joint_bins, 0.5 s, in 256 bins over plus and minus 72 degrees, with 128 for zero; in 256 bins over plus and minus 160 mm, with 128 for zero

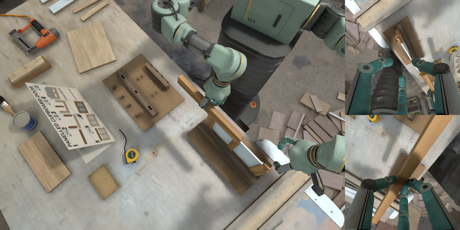R joints 102 11 -88 96 -128 116 61, 499 5 372, 18 -5 -98, -95 26 -18, 11, tips 0 -23 146, 6 7 146, -4 7 147. L joints 111 45 -97 73 -111 123 -28, 553 312 435, -5 -17 -98, 97 -26 0, 48, tips 0 32 147, 28 -16 147, -27 -16 147. Torso joints 488. Base. Camera 832 103 1157, -25 -23 -94, -57 82 -4

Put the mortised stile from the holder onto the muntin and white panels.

131 95 125 86 130 125 121 43 128 128 128 128 128 128 128 128 128 128 128 128 128 128 128 128 86 128 128 128 128 128 128 128 128 128 128 128 128 128
